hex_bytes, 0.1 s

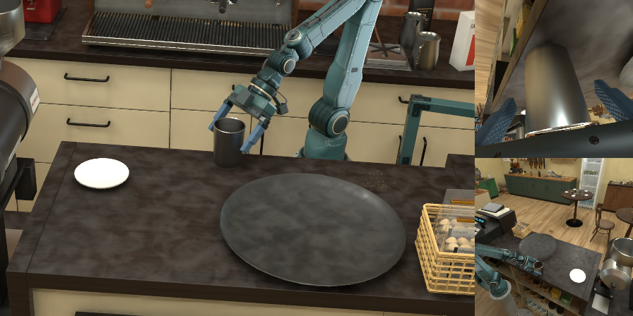R 43 953 1636, -52 73 -44, 64 0 -76, 110. Camera 1019, 3 53 85, 100 -6 0

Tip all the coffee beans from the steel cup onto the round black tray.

8037FD824800800800000
